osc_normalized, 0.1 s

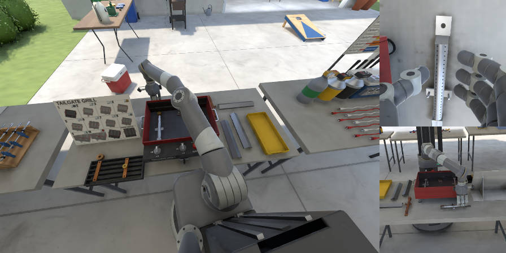R 784 203 56, -7 1 -100, 100 -6 -7, 40, tips 0 -32 176, 30 30 178, 0 31 178, -30 30 178. Base. Head -15 55. Camera 10 138 773, 55 -15 -82, -26 -97 0

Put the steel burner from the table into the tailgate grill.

[0.000, 0.000, 0.000, 0.000, 0.000, 0.000, 0.48, 0.000, 0.000, 0.000, 0.000, 0.000, 0.000, 0.000, 0.000, 0.000, 0.000, 0.000, 0.000, 0.000, 0.000, 0.000, 0.000, 0.000]
